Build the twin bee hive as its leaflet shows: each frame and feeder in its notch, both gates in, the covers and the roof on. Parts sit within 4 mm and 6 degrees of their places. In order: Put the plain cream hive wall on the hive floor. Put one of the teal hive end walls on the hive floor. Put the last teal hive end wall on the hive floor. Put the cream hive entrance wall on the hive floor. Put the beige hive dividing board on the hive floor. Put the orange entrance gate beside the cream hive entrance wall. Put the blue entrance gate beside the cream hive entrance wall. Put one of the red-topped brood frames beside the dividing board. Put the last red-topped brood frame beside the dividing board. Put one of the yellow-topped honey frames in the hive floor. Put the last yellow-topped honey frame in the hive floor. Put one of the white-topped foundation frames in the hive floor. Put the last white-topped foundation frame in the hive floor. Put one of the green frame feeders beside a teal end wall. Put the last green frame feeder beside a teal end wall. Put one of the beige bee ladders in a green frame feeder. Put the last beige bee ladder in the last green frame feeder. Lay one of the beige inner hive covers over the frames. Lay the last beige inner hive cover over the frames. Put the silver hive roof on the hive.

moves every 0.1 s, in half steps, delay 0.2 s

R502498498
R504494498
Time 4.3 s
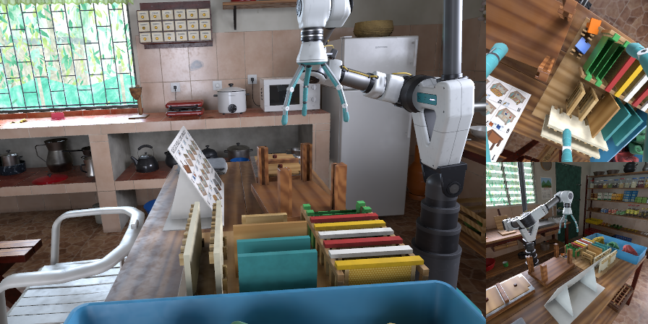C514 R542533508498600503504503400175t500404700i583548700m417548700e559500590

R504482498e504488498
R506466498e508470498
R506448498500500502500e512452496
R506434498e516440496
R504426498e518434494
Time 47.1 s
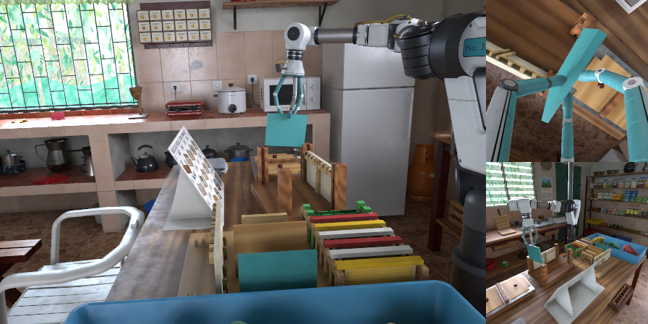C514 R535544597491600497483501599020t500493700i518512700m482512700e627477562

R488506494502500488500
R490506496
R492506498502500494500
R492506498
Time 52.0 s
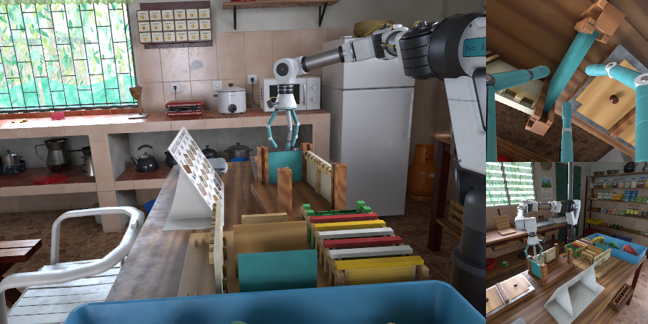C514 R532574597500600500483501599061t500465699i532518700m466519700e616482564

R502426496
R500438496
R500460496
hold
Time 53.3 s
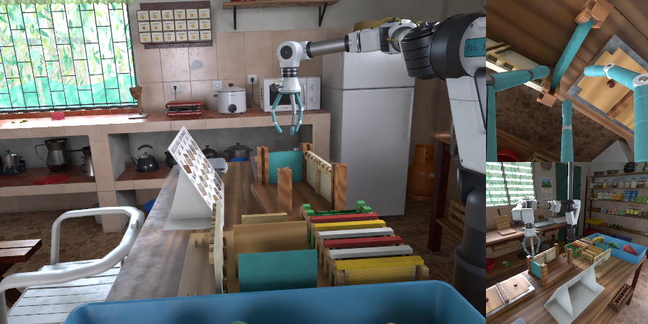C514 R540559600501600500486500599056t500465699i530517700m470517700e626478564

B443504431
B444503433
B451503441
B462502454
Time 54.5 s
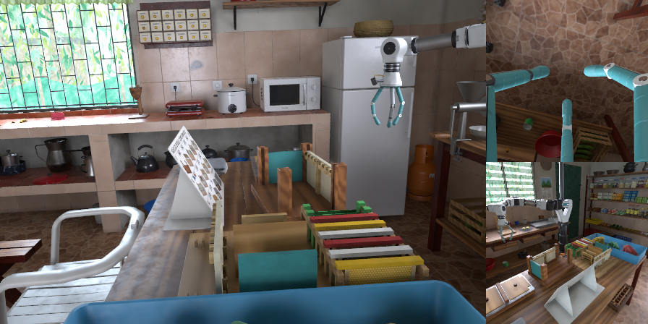C514 R638559619500600499518501598056t500465699i530517700m470517700e708478558

R492484486t500498500i502502500m498501500
R485474472
R465476441500498500500t500498500i502501500m498501500
R448486413
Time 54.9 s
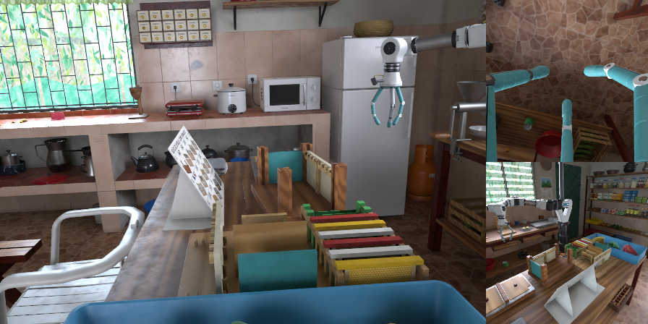C514 R638559619500600499518501598057t500465699i530517700m470517700e707478558

R434498393500496500500e494502504
R427504380e488504508
R421506374498496500500e478506514
R421508372498496500500e470506517
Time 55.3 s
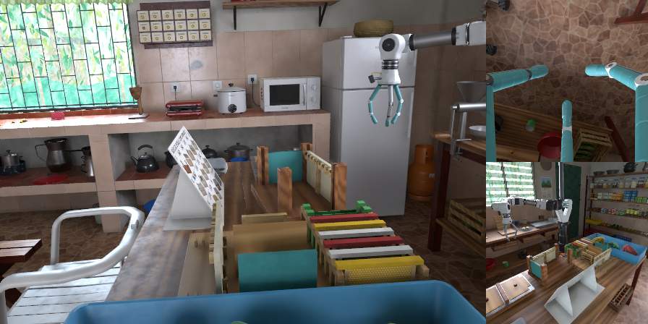C514 R631556608500600500517500599061t500463699i532518700m468519700e708476558

R423508370498496500500e466508519
R425512370498496500500e464510521
R427510372498496500500e455516525
R427512374498496500500e443520529
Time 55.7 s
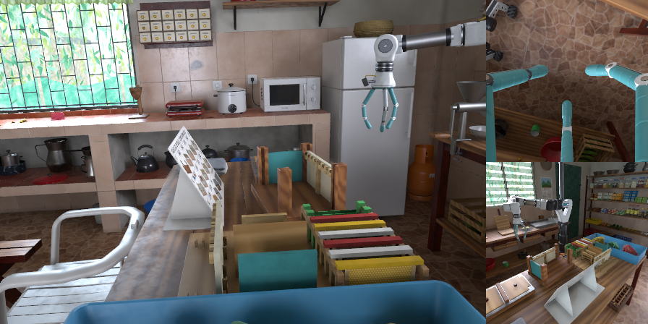C514 R619558589501600500515500599061t500463699i532518700m468519700e705477560

R425510376498496500500e437522531
R423510376498496500500e425526532
R423508374498496500500e413530532
R421508370500496500500e405536534
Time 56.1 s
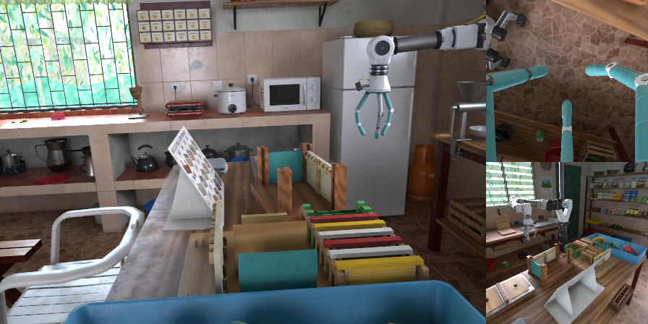C514 R607560569501600499512501599061t500463699i532518700m468519700e697480564

R423508370500496500500e391542530
R421508370500496500500
R425512372498496500500
R427514372498494500500
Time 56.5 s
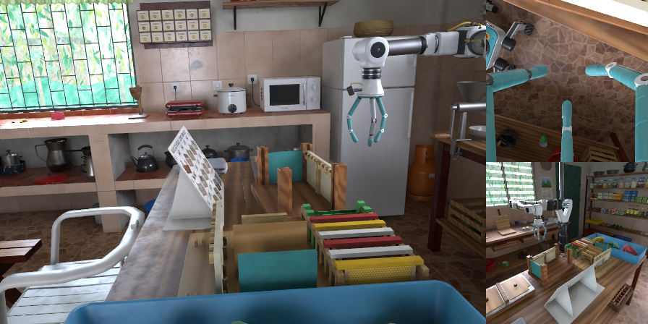C514 R595561550501600499510501599061t500463699i532518700m468519700e681485569

R427514374
R425512374
R423510374500496502500
R423508372
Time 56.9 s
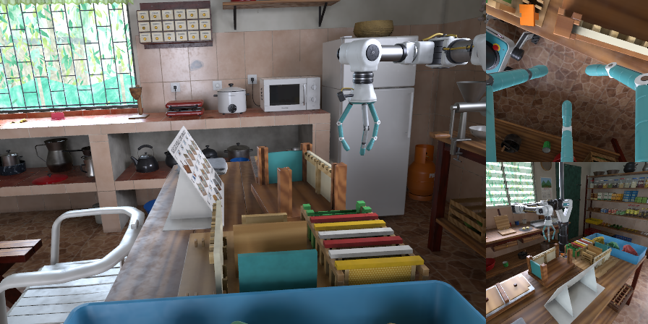C514 R583564530502600498508501600061t500463699i532518700m468519700e660493572

R423510372500496502500e355542463
R425510370500496500500
R425510372500496500500
R427510370500494500500
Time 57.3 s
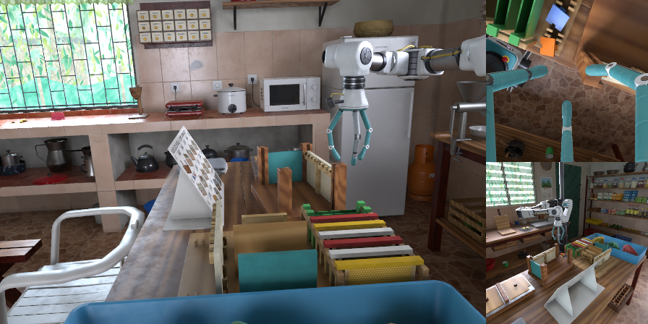C514 R570566510501600498506502600061t500463699i532518700m468519700e636502568

R427510372
R425508372498496502500
R425508372498496502500
R425508372
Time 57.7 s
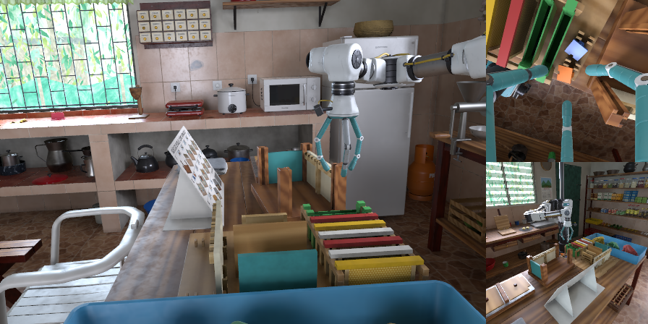C514 R558568491502600499503501600061t500463699i532518700m468519700e613508558

R427510372500496500500
R429510370500496500500
R427510370500496502500
R427506370500496502500
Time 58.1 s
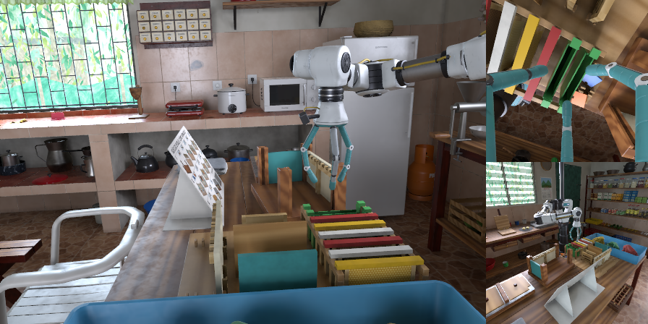C514 R546569471502600498501502600061t500463699i532518700m468519700e594511543

R425506372500496502500
R425508372498496502500
R425508372498496502500
R427508374498496502500
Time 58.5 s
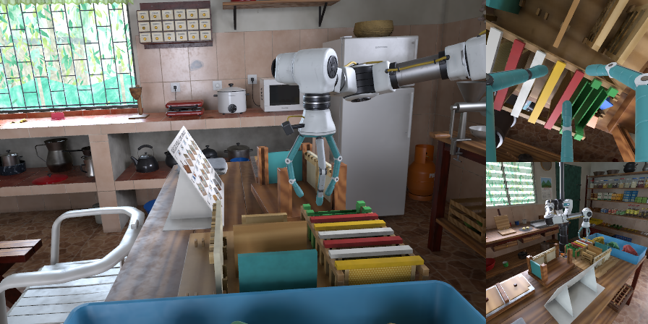C514 R534571451503600498499502600061t500463699i532518700m468519700e580512524

R427508372500494502500
R427510372
R431512378500496502500
R436514391
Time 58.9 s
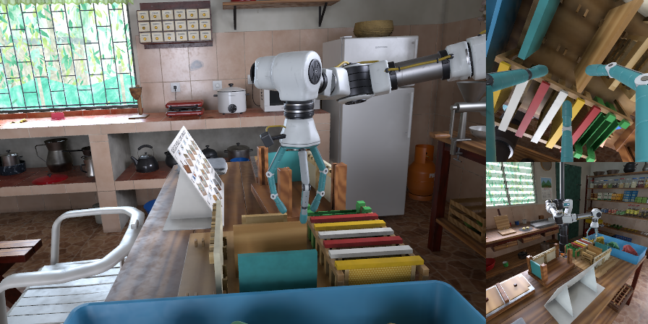C514 R522573431503600498497503600061t500463699i532518700m468519700e570511504

R454522419498498504500
R471528447
R487524474
R494514490
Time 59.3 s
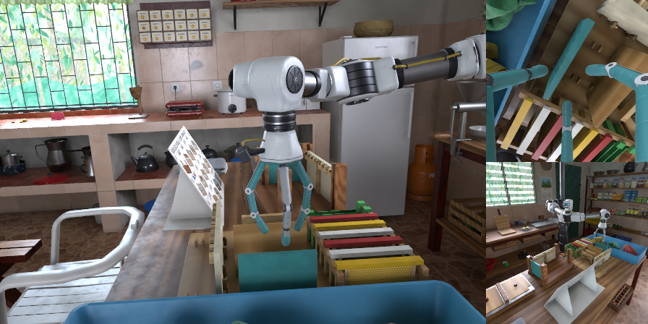C514 R511575413503600498495502600061t500463699i532518700m468519700e566509483

hold
hold
hold
hold
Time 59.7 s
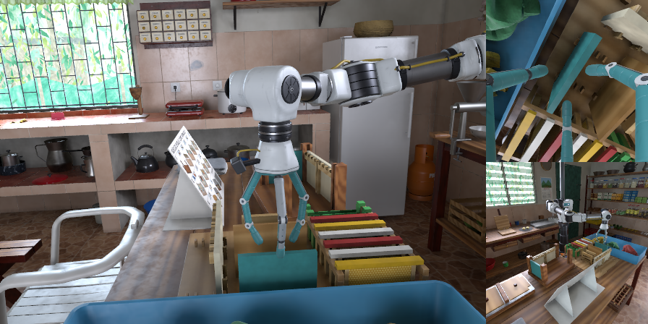C514 R509579410502600497495503600061t500463699i532518700m468519700e566510480

hold
R504498498
R506500500
hold
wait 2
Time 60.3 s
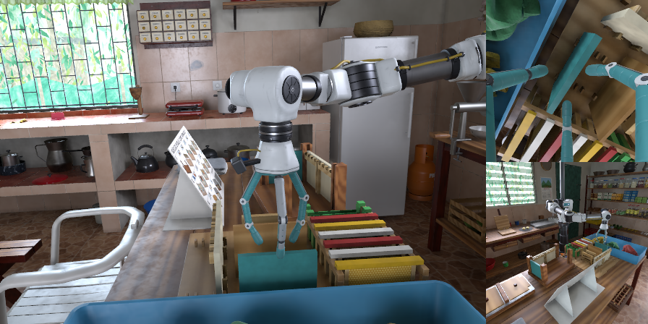C514 R509579411502600497495503600061t500463699i532518700m468519700e566510480

R502514500
R502530504502500498500
R502542506
R500540504
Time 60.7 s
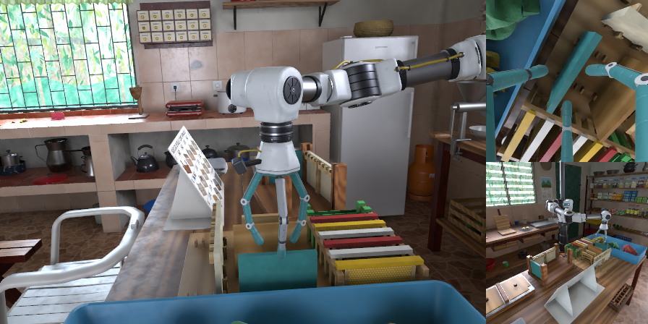C514 R510579411502600497495503600061t500463699i532518700m468519700e566511481

R502528500
hold
R502504498
hold
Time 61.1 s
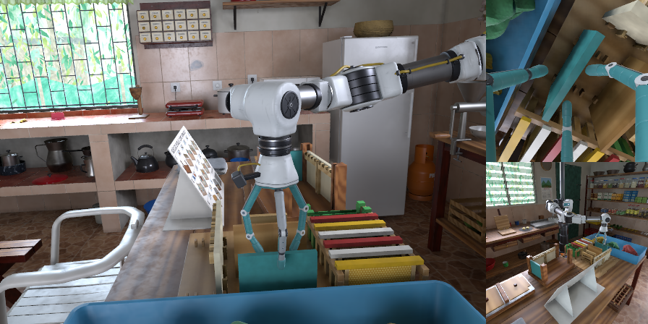C514 R510586412503600498495502600061t500463699i532518700m468519700e566513480

hold
Rt500513500i489494500m511494500
Rt500511502i486492500m514492500
Rt500511502i488493500m512493500
Rt500513500
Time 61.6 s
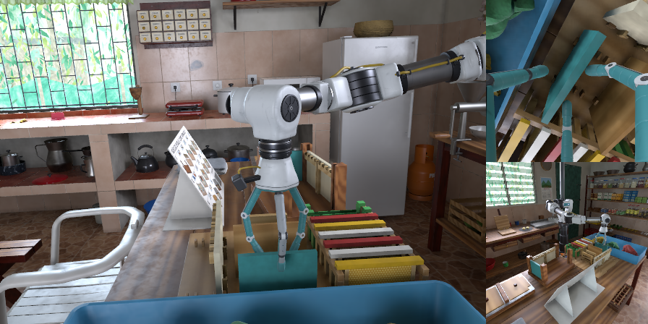C514 R510586412503600498495502600054t500467699i529517700m471517700e567514480

Rt500515499
Rt500516498
hold
Rt500515497
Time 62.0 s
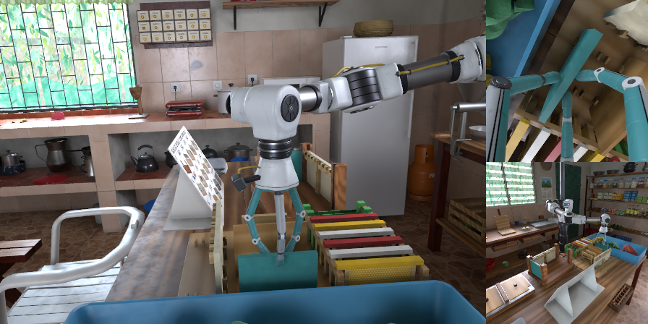C514 R510586412503600498495502600023t500486700i517510700m483510700e567514480

Rt500518494i500496499m500496499
Rt500521492i500493498m500493499
Rt500520491i499488497m501488498
Ri499483497m501483498
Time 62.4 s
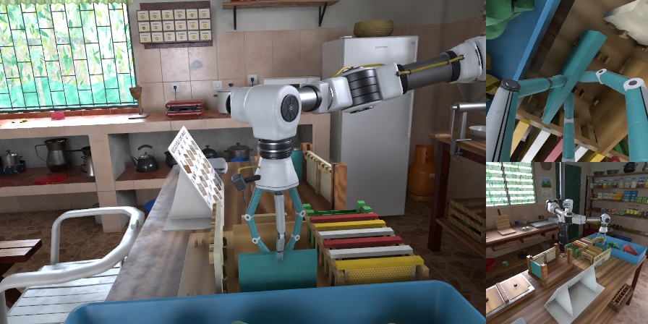C514 R510586412503600498495502600021t500494700i518515700m483514700e567514480

Rt500519491i498480497m502480497
hold
R502494498
R502476498
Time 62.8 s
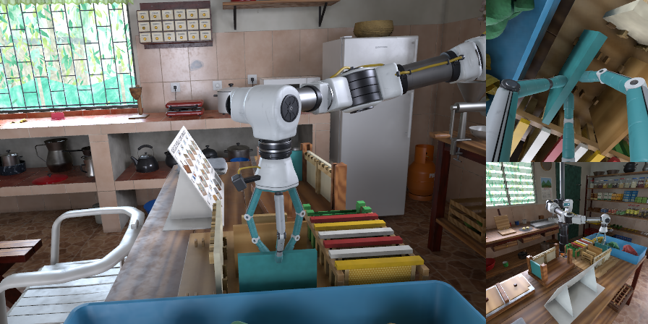C514 R510586412503600498495502600020t500494700i518513699m483513700e567514480

R502450496
R502416496
R502390498
R506368508
